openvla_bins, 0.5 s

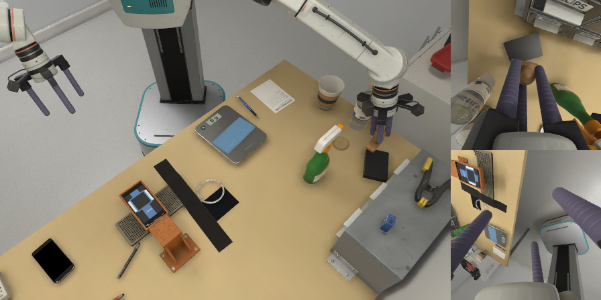R -475 -135 997, 31 76 57, -94 33 7, 116. L 470 -45 1015, 23 72 66, -36 69 -63, 30. Camera 980, -3 -55 -83

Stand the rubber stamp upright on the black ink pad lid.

128 128 128 128 128 128 255 149 160 146 129 125 124 43
